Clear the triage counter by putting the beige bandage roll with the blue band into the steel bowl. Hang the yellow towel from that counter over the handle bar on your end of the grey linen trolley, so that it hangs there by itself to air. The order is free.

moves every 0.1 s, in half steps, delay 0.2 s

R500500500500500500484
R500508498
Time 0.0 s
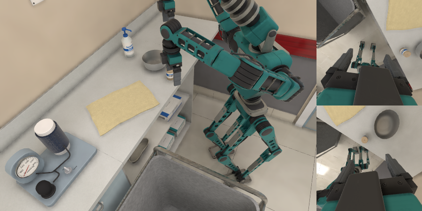C548 R497643509500600500474500596094e550610555 L499658425500600500473500596094e556622382

R500524496
R498544492
R496564490
R496582486
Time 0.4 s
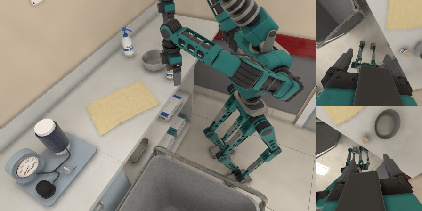C548 R497648508500600500474500596078e549611556 L499658425500600500473500596094e556622382

R496592484
R496596484
R496596482
R496596484
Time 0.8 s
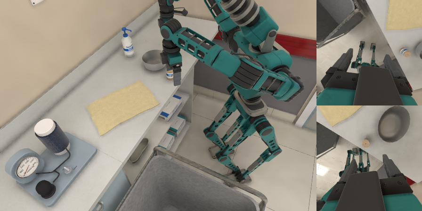C548 R496668504500600500474500596078e546615558 L499658425500600500473500596094e556622382

R496594486
R498590488
R500584492
R500568496
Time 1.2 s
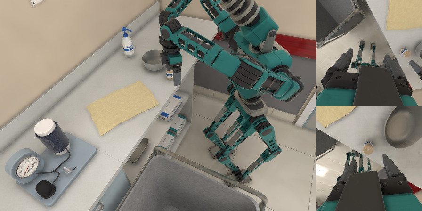C548 R495687501500600500474500596078e541618558 L499658425500600500473500596094e556622382

R500546498
R500526500
R500510500
hold
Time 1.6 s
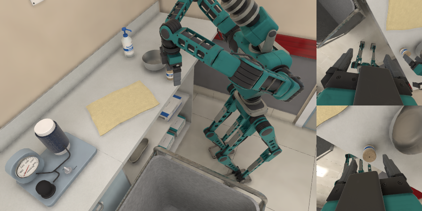C548 R495700500500600500474500596078e536622557 L499658425500600500473500596094e556622382

hold
R500510500
R500522500
R502536500
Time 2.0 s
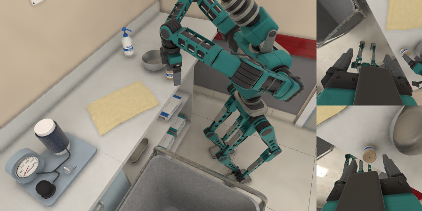C548 R495701500500600500474500596078e536622557 L499658425500600500473500596094e556622382

R502546500
R502550500
R502546498
R500536498
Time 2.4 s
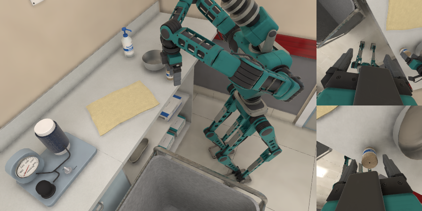C548 R496711500500600500474500596078e533625556 L499658425500600500473500596094e556622382

R500526500
R500514502
hold
R500500500
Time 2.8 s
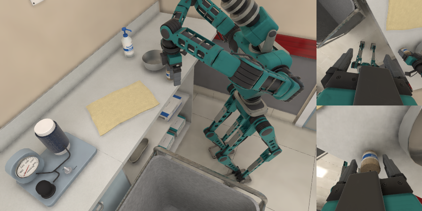C548 R496717500500600500474500596078e531626554 L499658425500600500473500596094e556622382

hold
R500500500500500500460
R500500500500500500460
R500500500500500500460
R500500500500500500460
R500500500500500500460
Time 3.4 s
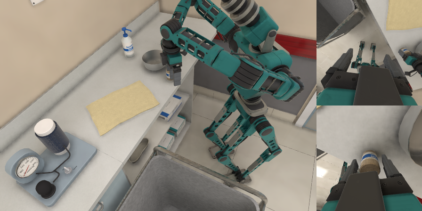C548 R496717500500600500474500596064e531626554 L499658425500600500473500596094e556622382

R500500500500500500460
R500500500500500500490
R500500500500500500490
R500498500500500500490
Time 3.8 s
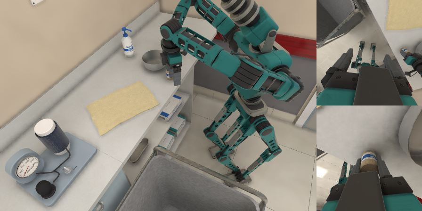C548 R496717500500600500474500596043e531626554 L499658425500600500473500596094e556622382

R500484500500500500490
R500464498500500500490
R500440500500500500490
R498420502500500500490
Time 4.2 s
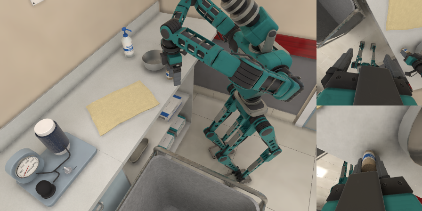C548 R496716500500600500474500596036e531626555 L499658425500600500473500596094e556622382

R492408510500500500490
R485410524500500500490
R465436549
R448470571
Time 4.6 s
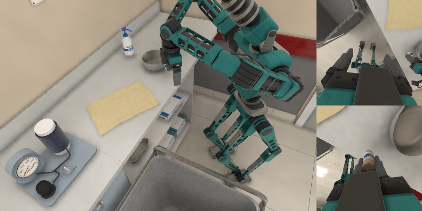C548 R495699501500600500474500596033e537622557 L499658425500600500473500596094e556622382

R438494583
R438502585
R442508581
R448514573
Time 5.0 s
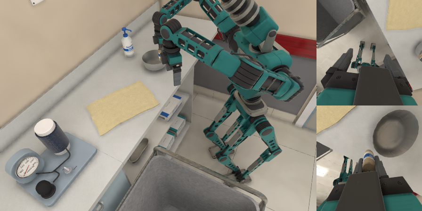C548 R485690515500600499474501596033e540624563 L499658425500600500473500596094e556622382

R461514555
R475510535
R488506516
R496502504
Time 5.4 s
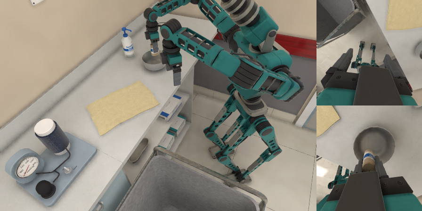C548 R473692532500600500474500596033e538630565 L499658425500600500473500596094e556622382

hold
hold
hold
R498518500
R496538502
